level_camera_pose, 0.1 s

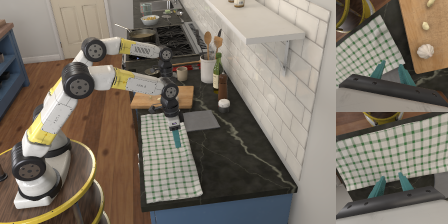R -20 841 1150, 10 100 1, -12 0 99, 44. L -47 841 1520, 6 99 -10, 61 4 80, 45. Camera 939, -4 51 86, 100 7 0
R495710537510600501488500599044 L488710630506599490561504580045

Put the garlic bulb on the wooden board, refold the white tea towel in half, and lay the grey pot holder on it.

R499711549512599502488500599044 L494711630506599488572504570045
